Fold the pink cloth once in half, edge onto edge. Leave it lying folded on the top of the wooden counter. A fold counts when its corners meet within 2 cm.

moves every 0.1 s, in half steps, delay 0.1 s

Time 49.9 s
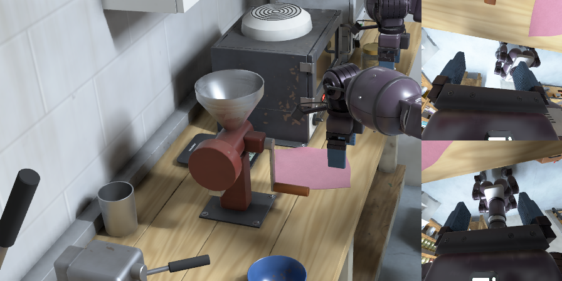C530 R605703682500600499536501593094e622682764 L558709586500600500536500593094e606661513

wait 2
L497502501500502500500
L495508502503506499500
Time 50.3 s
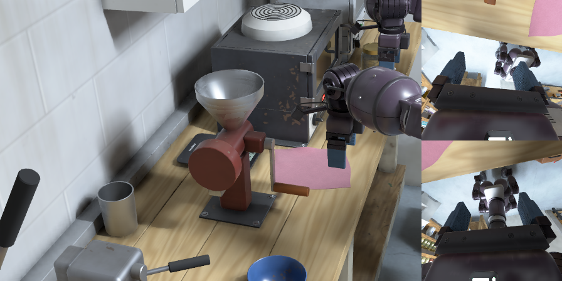C530 R605703682500600499536501593094e622682764 L558709586500600500536500593094e606661513

L492514504504510499500
L491518507504512499500e491526497
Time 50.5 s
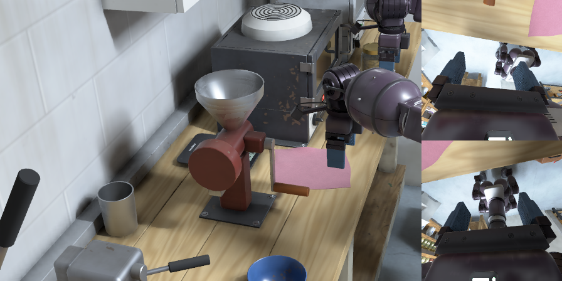C530 R605703682499600499536501593094e622682764 L558709586500600501537500593094e605663513

L489522513505516498500e481540500
L485528518505522498500e471554505
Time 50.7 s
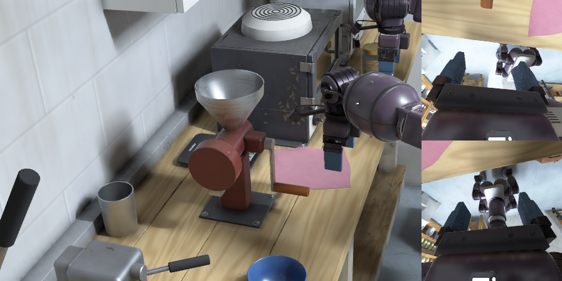C530 R605703682500600499536501593094e622682764 L557711586500600502541498591094e604666513

L485534526507528498500e470560509
L485536537507532498500e463560515
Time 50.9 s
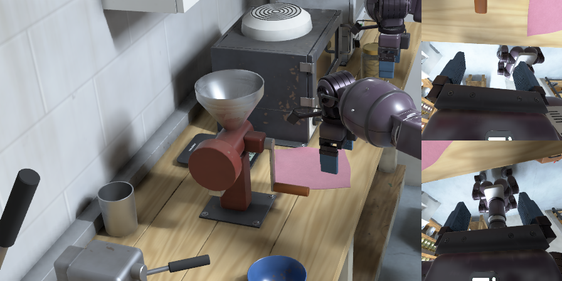C530 R605703682500600499536501593094e621682764 L555713588501600504547496588094e601671513

L486538548507534498500e455564525
L484538558506538500500e450566534
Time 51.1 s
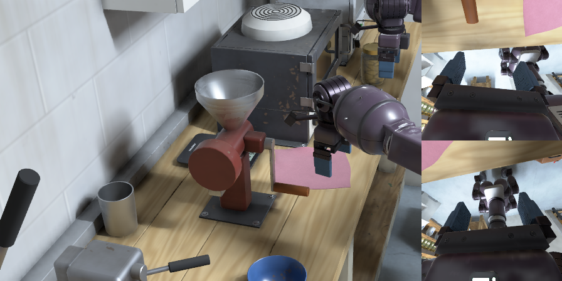C530 R605703682500600499536501593094e621682764 L553718592503600507558493581094e597677515

L487538568504542499500e445564544
L490534577504546501500e441558556
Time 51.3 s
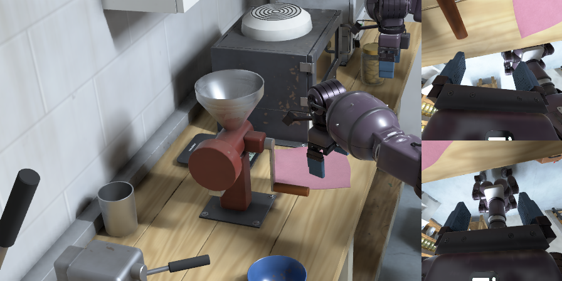C530 R605703682500600499536501593094e622682764 L552722598504600509568491572094e592684518

L494530585501548503500e441550562
L497526590501548503500e440542570
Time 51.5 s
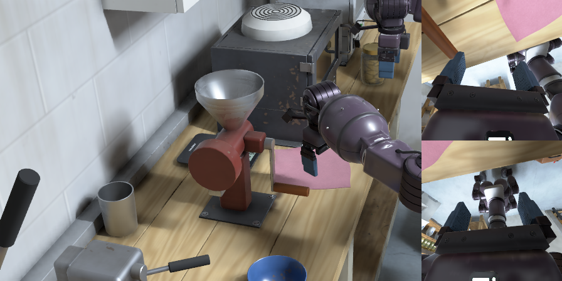C530 R605703682500600499536501593094e622682764 L551725605506599509579490560094e586691524

L500520591499548504500e442534575
L505516590498548506500e446526577
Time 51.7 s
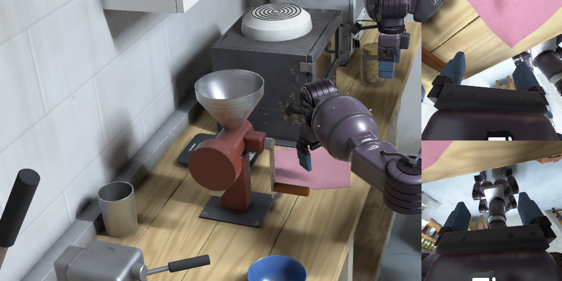C530 R605703682500600499536501593094e622682764 L550727612506599509587490549094e580695531

L509512585497546508500e451516574
L511508578496542507500e458510572
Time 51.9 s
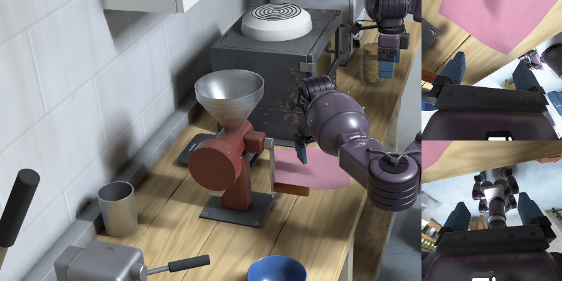C530 R605703682500600499536501593094e622682764 L550729622506600507594492533094e574698539

L510504569496536507500e464504568
L509502560496532507500e472500558
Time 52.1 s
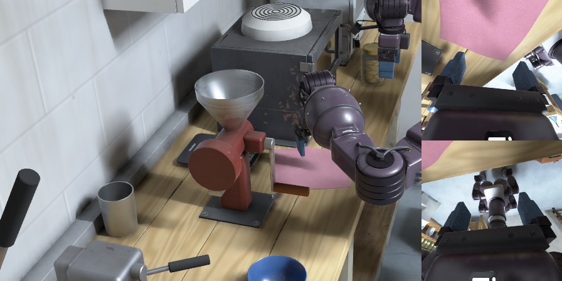C530 R605703682500600499536501593094e621682764 L552731632504600504599495514094e569699547

L511502548496526505500e477500547
L507500536497520503500e483498537
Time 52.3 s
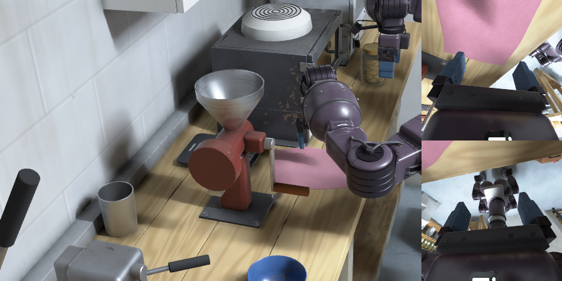C530 R605703682500600499536501593094e621682764 L553731639502600502600498502094e566699554

L505500521499512504500
L503500510
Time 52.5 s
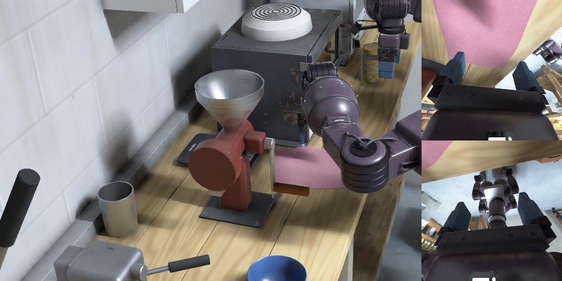C530 R605703682500600499536501593094e621682764 L553731643501600500600499494094e564699558

hold
hold
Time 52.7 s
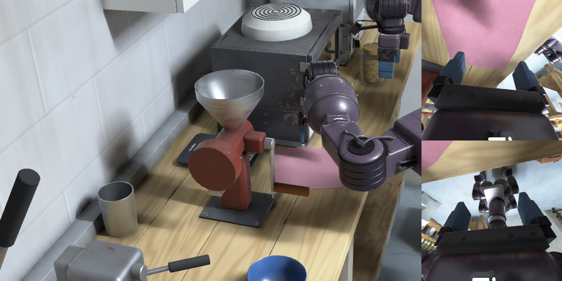C530 R605703682500600499536501593094e621682764 L554731644500600500600500492094e564699559

hold
L493524502500500500480
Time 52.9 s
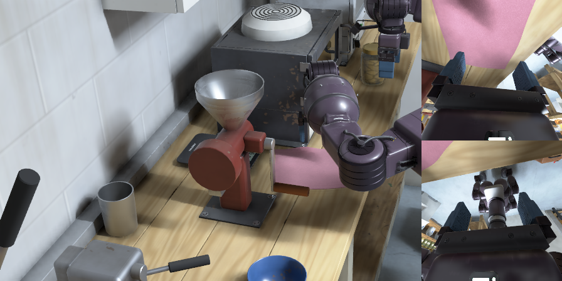C530 R605703682500600499536501593094e621682764 L554731644500600500600500492094e564699559

L486548504
L481564506
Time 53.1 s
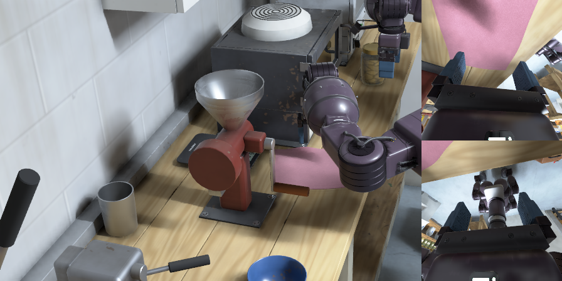C530 R605703682499600499536501593094e621682764 L553734644499600500600501492094e564700559

L478566507
L478566507500500500500
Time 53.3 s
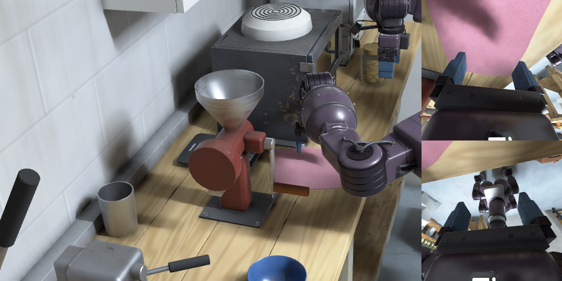C530 R605703682500600499536501593094e621682764 L551741645500600500600500492083e564703559

L482562504
L489548502
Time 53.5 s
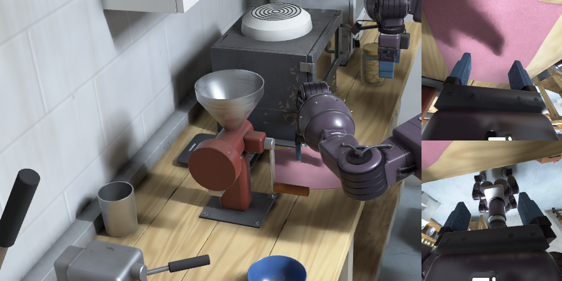C530 R605703682500600499536501593094e621682764 L548748646500600500600500492074e564707560

L493534502
L497526501
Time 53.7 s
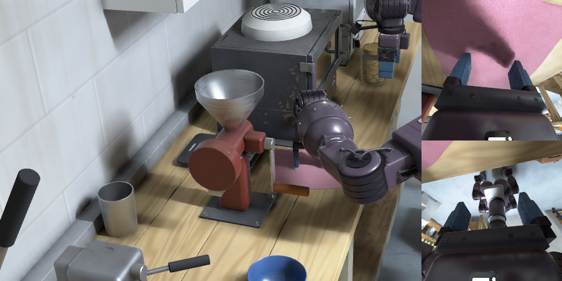C530 R605703682500600499536501593094e621682764 L548752646500600500600500492074e565709561

L500522500
L501516498
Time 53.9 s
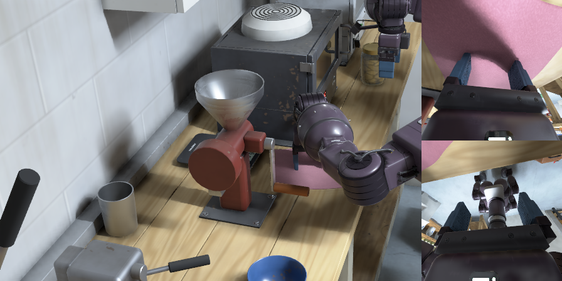C530 R605703682500600499536501593094e621682764 L547754646500600500600500492074e565710561

hold
hold
